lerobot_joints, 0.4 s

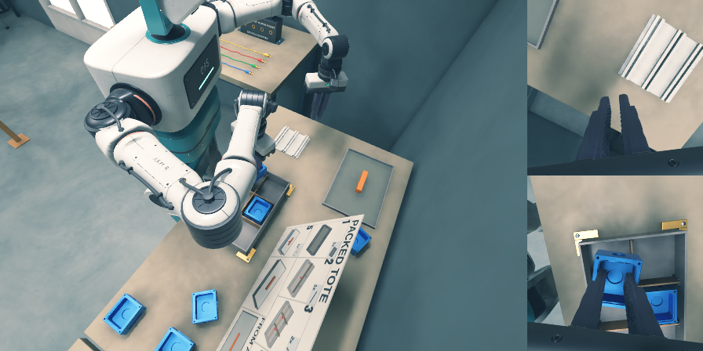R joints 97 31 -96 130 -87 84 -141, 302 -84 979, 0 0 -100, 86 -51 0, 25. L joints 95 47 -94 103 93 -88 -11, 462 215 983, 0 0 -100, -92 -39 0, 13. Torso joints 409. Base. Camera 428 -531 1629, -11 55 -83, 97 26 4
{"right_j1.pos": 97.3, "right_j2.pos": 30.9, "right_j3.pos": -95.8, "right_j4.pos": 129.7, "right_j5.pos": -86.6, "right_j6.pos": 84.3, "right_j7.pos": -141.3, "right_grip.pos": 19, "left_j1.pos": 94.7, "left_j2.pos": 46.7, "left_j3.pos": -94.5, "left_j4.pos": 102.8, "left_j5.pos": 93.0, "left_j6.pos": -88.0, "left_j7.pos": -11.2, "left_grip.pos": 10, "t1.pos": 408.5, "forward.pos": 0.0, "left.pos": 0.0, "turn_left.pos": 0.0}

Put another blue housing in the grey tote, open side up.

{"right_j1.pos": 96.1, "right_j2.pos": 29.5, "right_j3.pos": -95.9, "right_j4.pos": 130.5, "right_j5.pos": -87.9, "right_j6.pos": 84.2, "right_j7.pos": -152.7, "right_grip.pos": 23, "left_j1.pos": 94.7, "left_j2.pos": 46.7, "left_j3.pos": -94.5, "left_j4.pos": 102.8, "left_j5.pos": 93.0, "left_j6.pos": -88.0, "left_j7.pos": -11.1, "left_grip.pos": 10, "t1.pos": 408.6, "forward.pos": 0.0, "left.pos": -0.1, "turn_left.pos": 0.0}
